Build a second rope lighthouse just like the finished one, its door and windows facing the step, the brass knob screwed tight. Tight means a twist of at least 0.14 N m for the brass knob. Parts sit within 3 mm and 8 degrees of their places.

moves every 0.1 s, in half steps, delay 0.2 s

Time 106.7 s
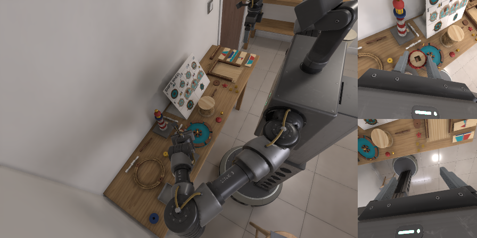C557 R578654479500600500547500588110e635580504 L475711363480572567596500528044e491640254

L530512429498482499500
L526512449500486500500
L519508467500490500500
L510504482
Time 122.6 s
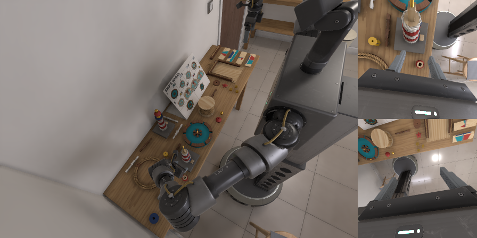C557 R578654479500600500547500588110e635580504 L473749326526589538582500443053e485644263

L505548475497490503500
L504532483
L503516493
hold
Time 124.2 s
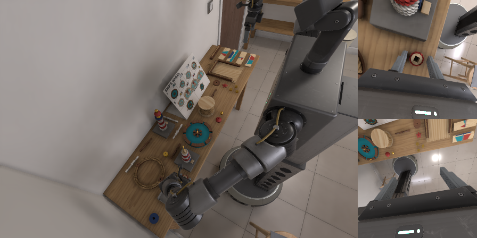C557 R578654479500600500547500588110e635580504 L475774317520591537588500453051e486659265

hold
L500500500500500500474
hold
hold
hold
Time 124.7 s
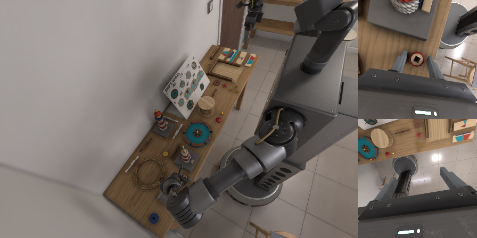C557 R578654479500600500547500588110e635580504 L475776317520591537588500453051e486659266

hold
hold
L500490500
L499472502
L498450506500498500500
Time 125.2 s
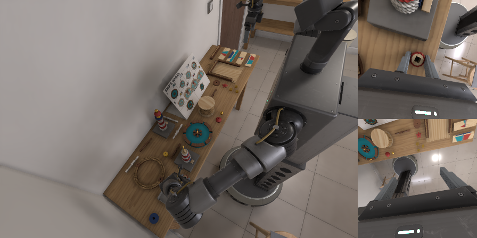C557 R578654479500600500547500588110e635580504 L475776317520591537588500453035e486659266

L497432513500496500500e501454480
L498416519500494500500
L497404526500492500500
L497398529500492500500
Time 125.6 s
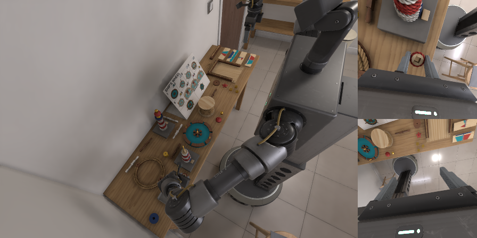C557 R578654479500600500547500588110e635580504 L475767318519591538589500454035e486653262

L498396532498492499500
L498396532500490497500
L498396534501490498500
L499402536501490498500
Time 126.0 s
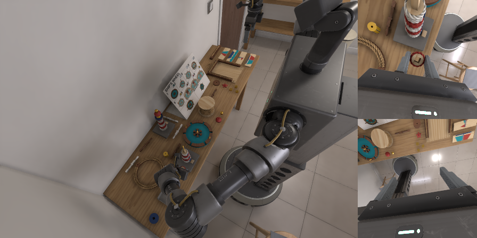C557 R578654479500600500547500588110e635581504 L474746324516591539591501460035e489643257

L501404540500490500500e500460500
L504416542498492499500
L507432542498494499500
L508452538500494500500
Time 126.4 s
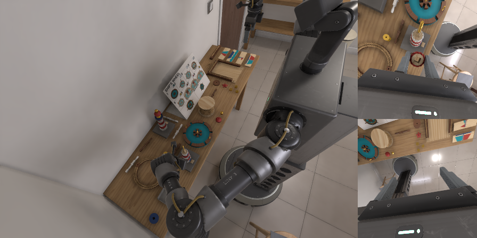C557 R578654479500600500547500588110e635580504 L474725331514591540594501467035e491636254

L509468530
L508484519501498498500
L504494508
hold
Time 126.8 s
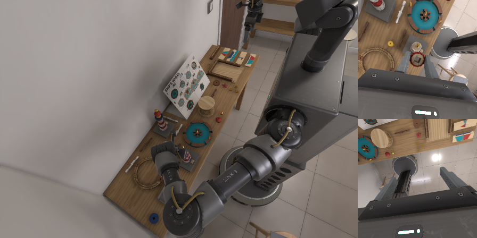C557 R578654479500600500547500588110e635579505 L475714339512591540596501471035e489631257

hold
hold
L506500518
L512502536
L513504539
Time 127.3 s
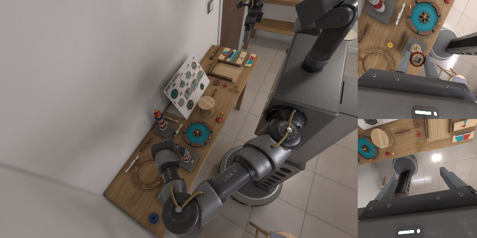C557 R578654479500600500547500588110e635579505 L475714340512591540596500471035e488631257

L509508530
L505512519
L504518508
L502520501
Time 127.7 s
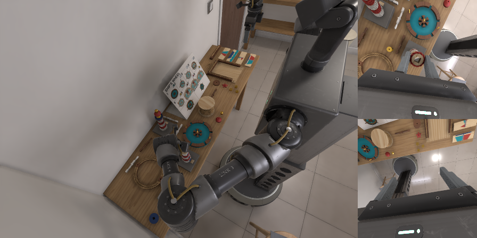C557 R578654479500600500547500588110e635579505 L477714346513591540596500471035e485631262

L498524499
L497536500
L499546502
L500548500
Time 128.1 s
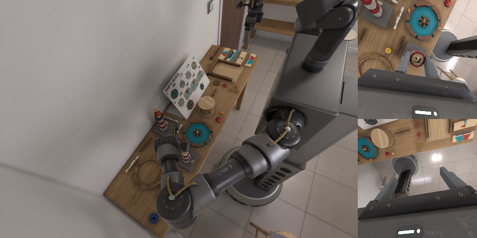C557 R578654479500600500547500588110e635579505 L478719348513591540596500471035e484633264

L500544500
L500534500
L503528500
L501526498
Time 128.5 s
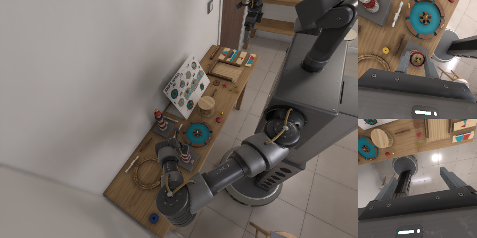C557 R578654479500600500547500588110e635579505 L477728348513591540596500471035e483638266

L498528499e497510507
L499534502e495508509
L497530503
L499520502
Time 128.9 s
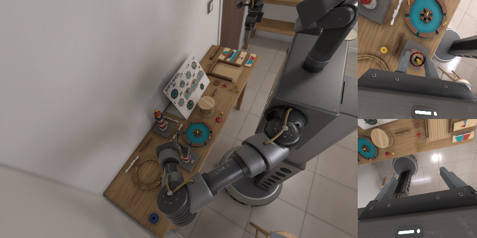C557 R578654479500600500547500588110e635579505 L478733348512591540596500471035e482641267

L499514502
L499508502
hold
hold
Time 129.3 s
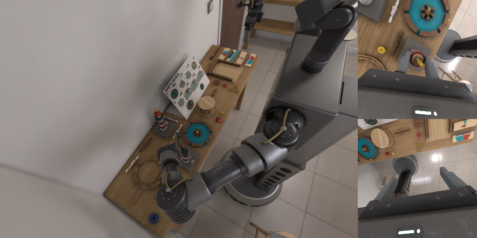C557 R578654479500600500547500588110e635580504 L478738348513591540596500471035e481643268

L499502502500500500516
hold
hold
hold
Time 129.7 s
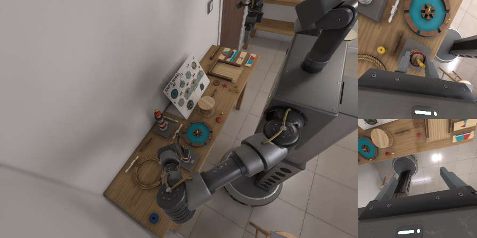C557 R578654479500600500547500588110e635580504 L478739348513591540596500471035e481643269

L500496500
L499480492
L497464482
L491456472500496500500
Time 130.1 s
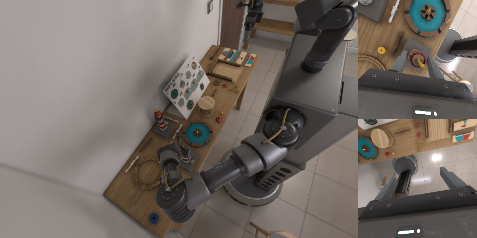C557 R578654479500600500547500588110e635580504 L477739348513591540596500471051e481643269

L485458465500490500504
L477468453502484501500
L468482441503476500503
L460498429503468500500
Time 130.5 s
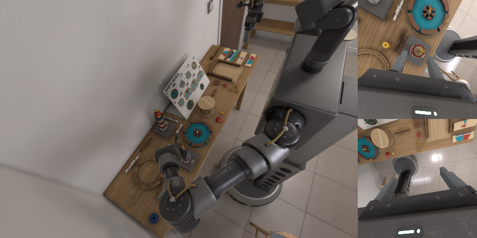C557 R578654479500600500547500588110e635580504 L475730342510591541597500475051e485639262

L457510423503464500500
L455520422503462500500
L455524425503460500503
L456528428503460500500e536502465
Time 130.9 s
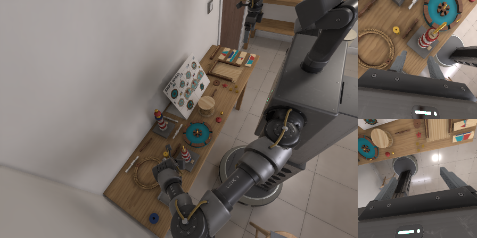C557 R578654479500600500547500588110e635580504 L467730327501590544600500498054e494639250

L454528429502460501500e531500471
L456532428502460501500e527500476
L457536426503460503503
L457538429503460503500
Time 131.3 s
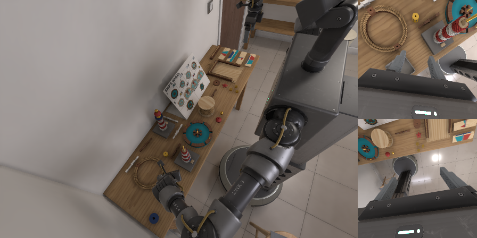C557 R578654479500600500547500588110e635579505 L458736312488589544597500526057e501640243

L457538432503460503500
L458538435503460503500
L459538433503460503503
L459540433502460501500
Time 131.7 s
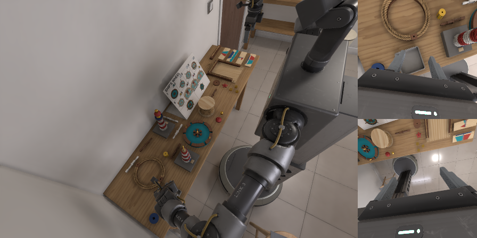C557 R578654479500600500547500588110e635579505 L449744297475588541585500552060e505641240

L459542433500462503500
L458542435502462504500
L458542435502460504503
L459540436502460504500
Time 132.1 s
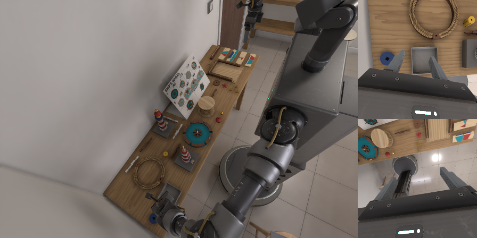C557 R578654479500600500547500588110e635579505 L441752283463587534567500574063e504644241

L462538436500462503500
L467534442500466503500
L472528452500470503500
L479520465500478503500e487516516
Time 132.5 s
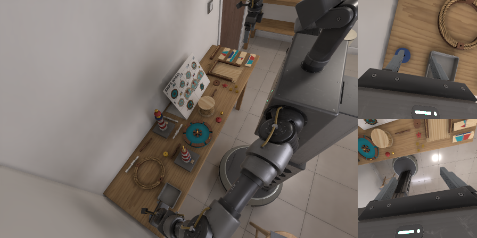C557 R578654479500600500547500588110e635579505 L433760270454585523545500589066e502649244

L485514475499486502504
L492506488
L499504494500498500500
L500500500500498500497
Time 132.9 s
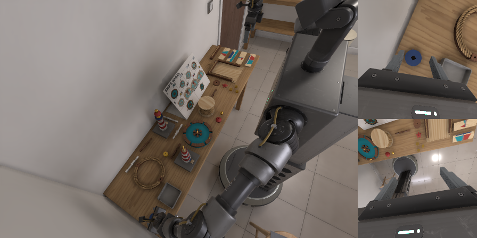C557 R578654479500600500547500588110e635579505 L428764263450585517532500595066e499653247

hold
L500498503500500500500
hold
L500500500
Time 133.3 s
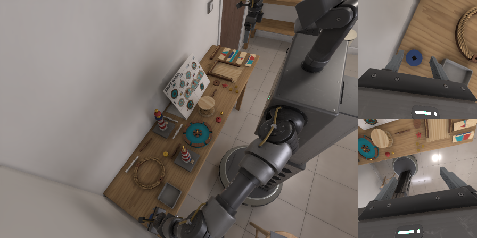C557 R578654479500600500547500588110e635579505 L428765263450585516531500595067e499654247

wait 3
L498516499
L495530496
L494540498
L495540496
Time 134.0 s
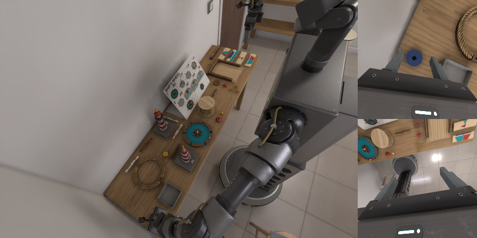C557 R578654479500600500547500588110e635579505 L428765263450585516531500595067e499654248

L498534499
L500524500
L501512498
hold
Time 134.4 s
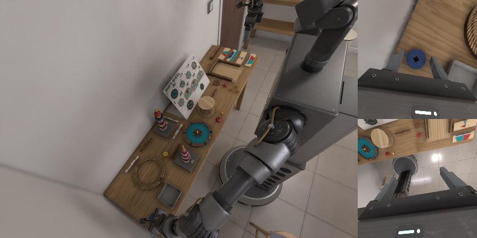C557 R578654479500600500547500588110e635579505 L427773262450585517531500595067e497661252

hold
L500500500500500500475
hold
hold
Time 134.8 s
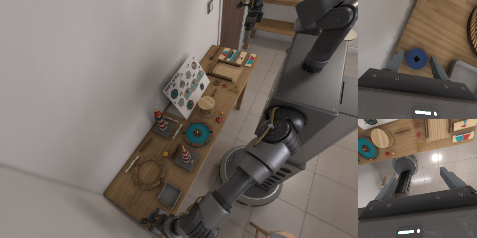C557 R578654479500600500547500588110e635579505 L428775262450585516531500595067e497663253

hold
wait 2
L500496500
L500488503
L503476505500502500500
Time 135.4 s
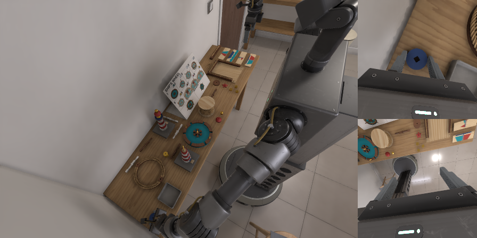C557 R578654479500600500547500588110e635579505 L428775262450585516531500595053e497663253

L513464519500508500500
L524456530500512500500
L536448547500518500500
L546442561500522500500
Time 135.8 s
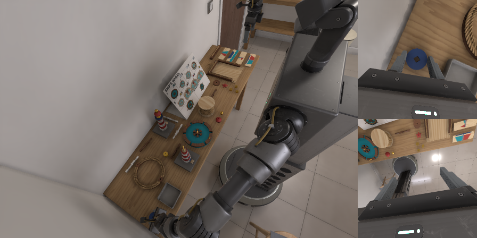C557 R578654479500600500547500588110e635579505 L428771264450585517533500594053e498659251

L551438570501526498500
L552436576501528498500
L552438578501530498500
L552440581501530498500
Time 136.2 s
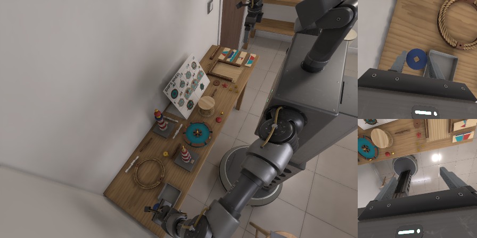C557 R578654479500600500547500588110e635579505 L437759275453585524547501589053e503649243

L552440578500530500500
L552438578500530500500
L555440578501530498500
L555440581501530498500
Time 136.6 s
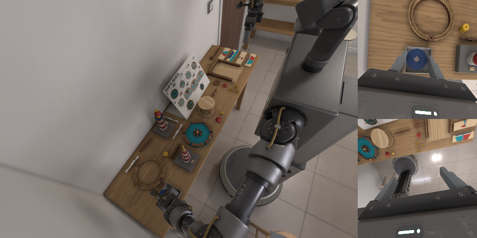C557 R578654479500600500547500588110e635579505 L447747291459585533564501577053e508643238

L555440581501530498500
L557442579500528500500
L557442582500528500500
L555444581501530498500
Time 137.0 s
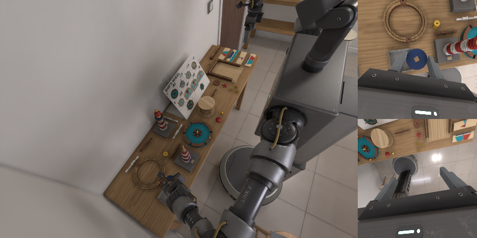C557 R578654479500600500547500588110e635579505 L459734308467585541578500562053e511640236

L554446580501530498500e471492520
L555448575501528498500e466488526
L549452566500524500500
L541460554498522499500
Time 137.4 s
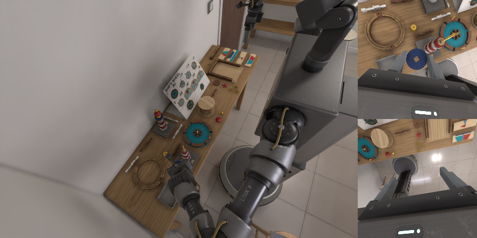C557 R578654479500600500547500588110e635579505 L470723324476585547590500544053e507639238

L531472538498516499500
L520482526501510498500
L510492513
hold
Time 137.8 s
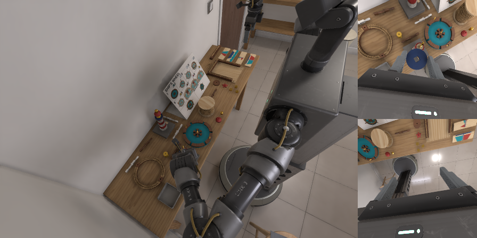C557 R578654479500600500547500588110e635579504 L478715335483585550595501531053e501637243

hold
hold
hold
L496500517
L491502536
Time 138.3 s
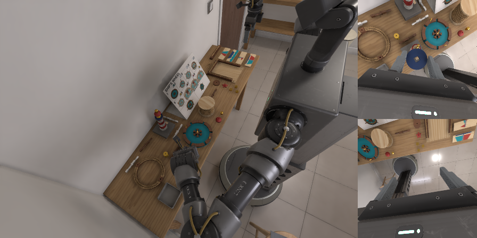C557 R578654479500600500547500588110e635579505 L480713337485585551596500529053e500637244

L487504548500498500500
L486506545
L489508532499498502500
L493512518
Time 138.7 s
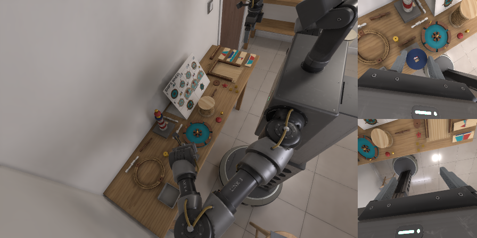C557 R578654479500600500547500588110e635579504 L478714343485585551596500529053e495637249

L498518506
L501522498
L500526497
L498532499
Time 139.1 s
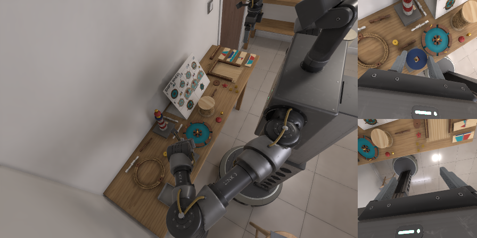C557 R578654479500600500547500588110e635579505 L476716348484585550595500530053e491638254

L500542500
L500550500
L500544500
L500532500
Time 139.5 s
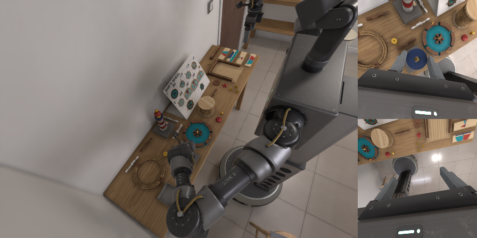C557 R578654479500600500547500588110e635579504 L476723348484585550595500530053e490641255

L500522500
L500516500
L500516500
L498516499
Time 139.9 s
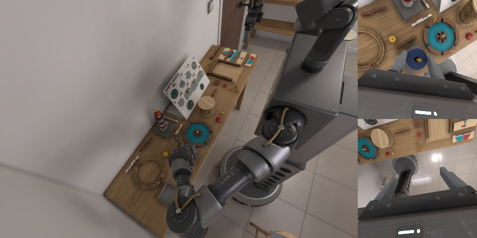C557 R578654479500600500547500588110e635579505 L476730348484585550595500530053e490645256

hold
hold
L497504500
hold
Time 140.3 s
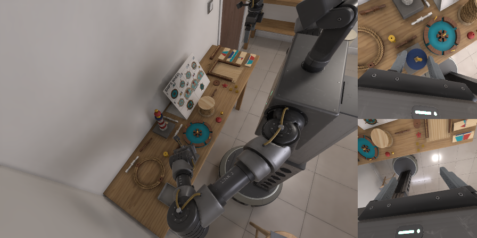C557 R578654479500600500547500588110e635579505 L477733348484585550595500530053e490646256

hold
L499500502500500500500
hold
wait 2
L500500500
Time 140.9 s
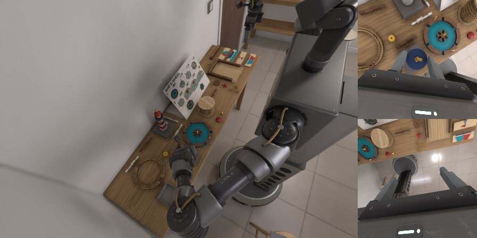C557 R578654479500600500547500588110e635580505 L477733348484585550595500530053e490646256

hold
hold
hold
L500500500500500500515
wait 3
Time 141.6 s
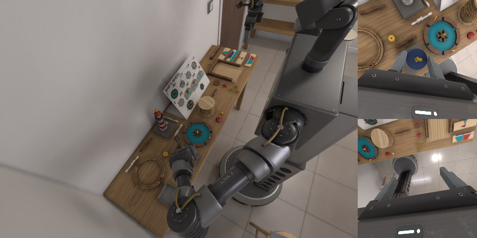C557 R578654479500600500547500588110e635579504 L477733348484585550595500530053e490646256

L501496498
L503484490
L504470480
L502454468
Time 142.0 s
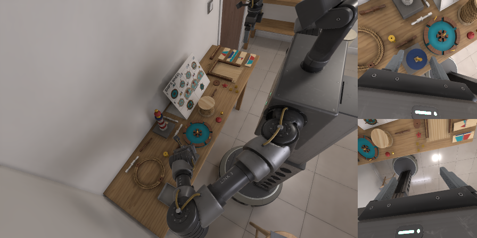C557 R578654479500600500547500588110e635579504 L477732348484585550595500530068e490646256

L500446462498502499503
L493452464496504499500
L484468466494506498494
L471488472491510498500
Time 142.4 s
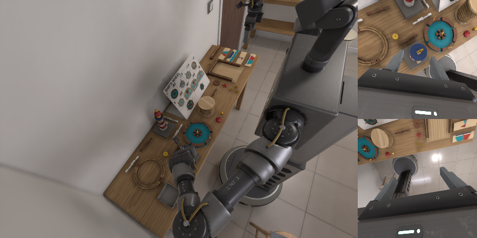C557 R578654479500600500547500588110e635579505 L477723341485585550596500529071e495641249

L462506474488512496487
L448526478485516496500
L438544481484518497495
L431560490483518499500
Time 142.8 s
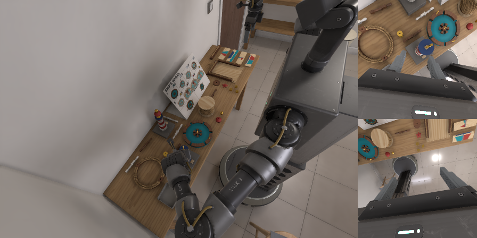C557 R578654479500600500547500588110e635580504 L471721335490589545598500522057e496639248

L430570500483516499496e446512572
L432574514486514499500
L435578527487510500500
L446582541492506501500
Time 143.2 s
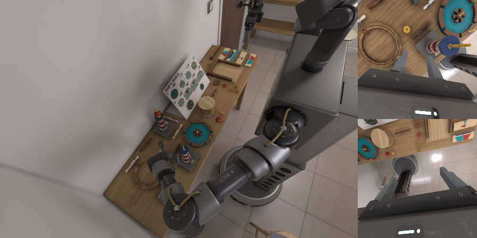C557 R578654479500600500547500588110e635580504 L457734333497593536600500509048e488641258

L456582554496500502497
L465576562499496502500
L473568565502494501500
L482558563504494501500
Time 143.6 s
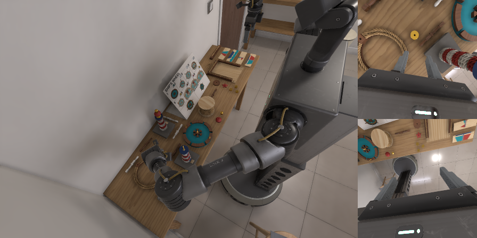C557 R578654479500600500547500588110e635580504 L447749341499595531600500506045e478648277

L491548552504492501500
L496536540503494503500
L499524527503496503500
L500512513
